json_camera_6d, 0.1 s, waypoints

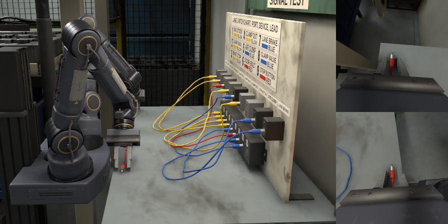R -148 175 1250, 2 91 -41, -100 1 -3, 29. L -171 -25 1945, -2 56 83, 100 -1 4, 29. Base. Camera 532, 0 -96 -28
{"right": {"position": [-0.148, 0.175, 1.250], "rotation": [0.022, -0.406, -0.914, -1.000, 0.010, -0.028], "gripper": 0.029}, "left": {"position": [-0.171, -0.025, 1.945], "rotation": [-0.027, -0.828, 0.560, 0.999, -0.009, 0.035], "gripper": 0.029}, "base": [0.000, 0.000, 0.000]}

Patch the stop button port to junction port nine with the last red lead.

{"right": {"position": [-0.149, 0.176, 1.250], "rotation": [0.021, -0.404, -0.914, -1.000, 0.012, -0.028], "gripper": 0.000}, "left": {"position": [-0.171, -0.025, 1.945], "rotation": [-0.023, -0.829, 0.559, 0.999, -0.007, 0.031], "gripper": 0.000}, "base": [0.000, 0.000, 0.000]}
